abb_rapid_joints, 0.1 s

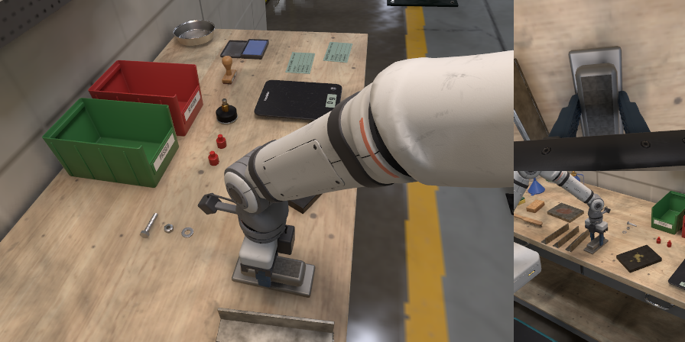R joints -57 30 106 0 43 -32, 344 429 26, 0 0 -100, 100 -3 0, 44. Torso joints 495. Camera 41 330 590, 66 22 -71, 24 -97 -8
MoveAbsJ [-56.6,30.1,106.5,-0.4,43.4,-31.6], vmax, fine, tool0;
g_MoveTo 43.8;
Set_torso [495.1];

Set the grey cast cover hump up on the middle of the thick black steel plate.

MoveAbsJ [-56.6,29.7,106.4,-0.4,43.8,-31.7], vmax, fine, tool0;
g_MoveTo 33.8;
